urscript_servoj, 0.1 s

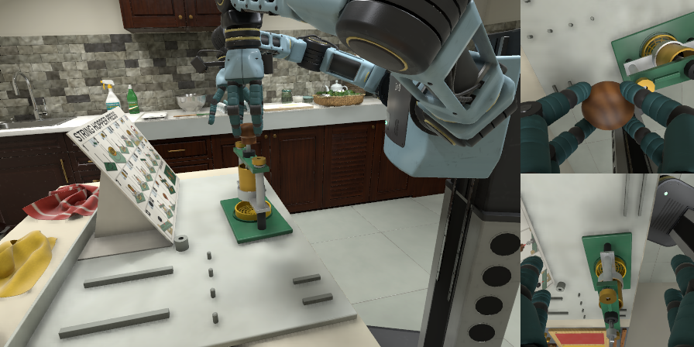R joints 114 22 -100 67 -56 92 23, 527 -70 241, -10 24 -97, -92 -38 0, 112, tips 18 -66 131, 19 66 131, -19 66 131, -19 -66 131. L joints 130 52 -104 105 -62 102 -30, 422 217 270, -1 1 -100, 14 -99 -1, 23, tips 20 18 129, 19 -22 130, -19 -17 130, -19 23 130. Torso joints 663. Base. Camera 295 754 377, 19 -92 -34, -98 -18 -4
servoj([1.9834, 0.3920, -1.7388, 1.1772, -0.9771, 1.6068, 0.4051]) # right
rq_move(0) # right
set_thumb([0.018, -0.066, 0.131]) # right
set_index([0.019, 0.066, 0.131]) # right
set_middle([-0.019, 0.066, 0.131]) # right
set_ring([-0.019, -0.066, 0.131]) # right
servoj([2.2761, 0.9037, -1.8214, 1.8268, -1.0778, 1.7725, -0.5165]) # left
rq_move(202) # left
set_thumb([0.020, 0.018, 0.129]) # left
set_index([0.019, -0.022, 0.130]) # left
set_middle([-0.019, -0.017, 0.130]) # left
set_ring([-0.019, 0.023, 0.130]) # left
set_torso([0.663])
set_base([0.000, 0.000, 0.0000])

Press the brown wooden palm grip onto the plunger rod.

servoj([2.2501, 0.7667, -1.7952, 1.7523, -1.0508, 1.7407, -0.4594]) # left
rq_move(237) # left
set_thumb([0.019, 0.007, 0.125]) # left
set_index([0.019, 0.005, 0.118]) # left
set_middle([-0.019, 0.002, 0.121]) # left
set_ring([-0.019, -0.005, 0.118]) # left
